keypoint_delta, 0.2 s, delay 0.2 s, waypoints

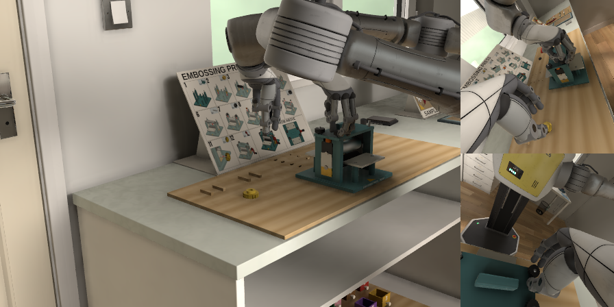R 247 365 1387, -1 100 -1, 40 0 -91, 28, tips 15 28 134, 26 73 135, 7 73 135, -11 43 71. L 73 323 1268, 0 100 0, -27 0 -96, 29, tips 15 -28 134, 25 -73 136, 7 -73 135, -11 -44 72. Base. Camera 1281, -1 29 96, 100 3 0

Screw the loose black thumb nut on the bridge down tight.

R499501498495499487511500519t501505500i500496500m500495500r500500499 L501500500500500505498500496t500500500m500500500r500500499 B500500500
